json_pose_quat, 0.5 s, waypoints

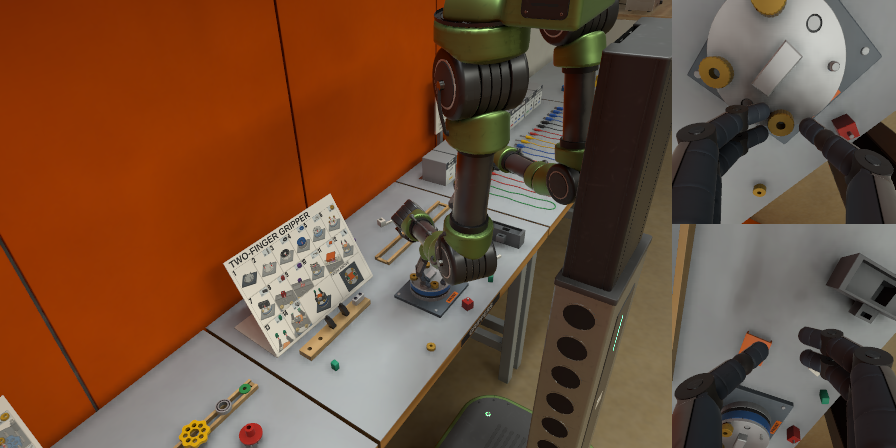R 362 -320 921, 0 0 -100, -86 -51 0, 27, tips 0 -23 146, 12 21 146, -12 22 146. L 302 -24 881, 0 1 -100, -80 -60 0, 27, tips 0 23 146, 12 -21 147, -12 -21 146. Base. Camera -293 983 1883, 57 -60 -56, -76 -64 -10
{"right": {"position": [0.362, -0.320, 0.921], "rotation": [0.002, -0.868, 0.497, 0.000], "gripper": 0.027, "thumb": [0.000, -0.023, 0.146], "index": [0.012, 0.021, 0.146], "middle": [-0.012, 0.022, 0.146]}, "left": {"position": [0.302, -0.024, 0.881], "rotation": [0.002, -0.893, 0.449, 0.003], "gripper": 0.027, "thumb": [0.000, 0.023, 0.146], "index": [0.012, -0.021, 0.147], "middle": [-0.012, -0.021, 0.146]}, "base": [0.000, 0.000, 0.000]}

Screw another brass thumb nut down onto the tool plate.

{"right": {"thumb": [0.000, -0.022, 0.146], "index": [0.012, 0.021, 0.147], "middle": [-0.012, 0.021, 0.146]}, "left": {"position": [0.302, -0.024, 0.874], "rotation": [0.000, -0.982, 0.190, -0.001], "thumb": [0.000, 0.022, 0.145]}}
